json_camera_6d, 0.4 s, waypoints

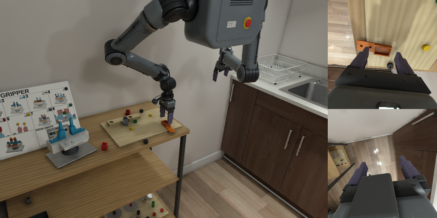R 397 -227 1775, -1 70 72, 83 -40 39, 94. L 13 53 1439, -5 88 47, -48 -43 76, 74. Base. Camera 775, 4 -88 -47
{"right": {"position": [0.397, -0.227, 1.775], "rotation": [-0.562, -0.597, 0.573, 0.827, -0.400, 0.394], "gripper": 0.094}, "left": {"position": [0.013, 0.053, 1.439], "rotation": [-0.874, 0.191, -0.446, -0.484, -0.428, 0.763], "gripper": 0.074}, "base": [0.000, 0.000, 0.000]}

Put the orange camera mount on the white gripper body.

{"right": {"position": [0.397, -0.228, 1.775], "rotation": [-0.562, -0.597, 0.572, 0.827, -0.401, 0.394], "gripper": 0.094}, "left": {"position": [0.011, 0.076, 1.451], "rotation": [-0.874, 0.190, -0.447, -0.483, -0.430, 0.763], "gripper": 0.074}, "base": [0.000, 0.000, 0.000]}
